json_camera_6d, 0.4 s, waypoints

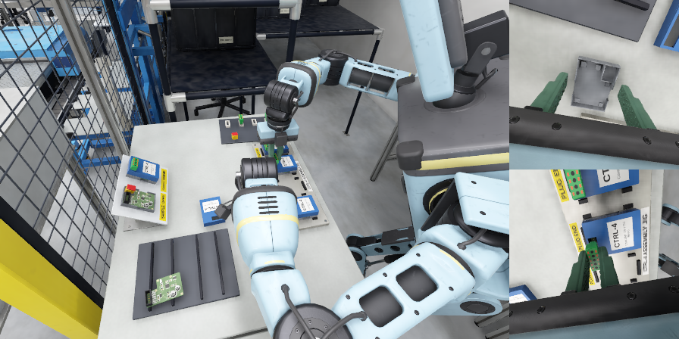R 64 -40 821, -2 71 70, 98 -14 17, 14. L 1 159 680, -3 72 70, -26 -68 68, 73. Base. Camera 624, 3 -71 -70
{"right": {"position": [0.064, -0.040, 0.821], "rotation": [-0.219, -0.689, 0.691, 0.976, -0.138, 0.171], "gripper": 0.014}, "left": {"position": [0.001, 0.159, 0.680], "rotation": [-0.964, 0.160, -0.210, -0.262, -0.680, 0.684], "gripper": 0.073}, "base": [0.000, 0.000, 0.000]}

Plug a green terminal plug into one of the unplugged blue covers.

{"right": {"position": [0.063, -0.031, 0.831], "rotation": [-0.219, -0.694, 0.686, 0.976, -0.141, 0.169], "gripper": 0.008}, "left": {"position": [0.001, 0.159, 0.680], "rotation": [-0.964, 0.160, -0.211, -0.262, -0.680, 0.684], "gripper": 0.073}, "base": [0.000, 0.000, 0.000]}
